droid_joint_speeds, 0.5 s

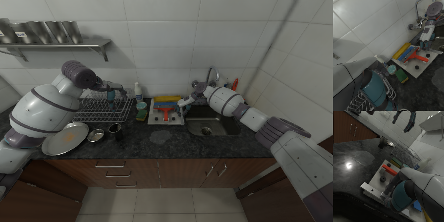R joints 82 31 -67 64 102 -68 -68, 819 -122 36, 1 5 -100, 3 100 5, 6, tips 21 44 153, 34 70 154, 7 71 154. L joints 58 49 -24 116 52 -88 23, 689 275 244, 0 0 -100, -97 26 0, 87, tips 22 -5 153, 30 -111 155, 6 -112 154. Torso joints 508. Base. Head 0 42. Camera 180 0 644, 74 0 -67, 0 -100 0

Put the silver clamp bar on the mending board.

[0.00, 0.00, 0.00, 0.00, 0.00, 0.00, 0.00, 0.92, -0.009, -0.055, 0.020, 0.005, 0.031, 0.012, 0.002, 0.037, 0.019, 0.00, 0.00, 0.00, 0.00, 0.00, 0.00, 0.00, 0.27, 0.000, 0.000, 0.000, 0.000, 0.000, 0.000, 0.000, 0.000, 0.000, 0.000, 0.000, 0.000, 0.000, 0.00, 0.00]
